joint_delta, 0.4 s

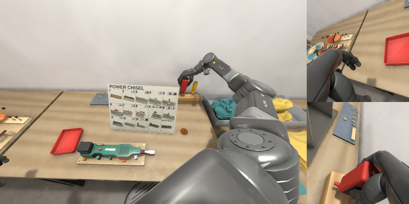R joints 54 71 -47 57 -68 73 115, 470 -556 170, 3 4 -100, 75 66 5, 30, tips 11 25 124, 21 69 127, 6 71 127, -12 53 120, -28 61 108. L joints 107 89 -114 131 48 -60 63, 397 368 203, 10 2 -99, -98 -15 -10, 66, tips 15 -6 124, 24 -87 126, 6 -87 125, -10 -40 66, -22 -40 59. Torso joints 396. Base. Head -31 46. Camera 59 -43 630, 59 -36 -72, -52 -85 0

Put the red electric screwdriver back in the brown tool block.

R500500500500500500500506t500497500i501504500m500503500r500503500l500503500 L500500500500500500500501t500500500i500500500m500499500r500500499l500500500 B500500500 E500500
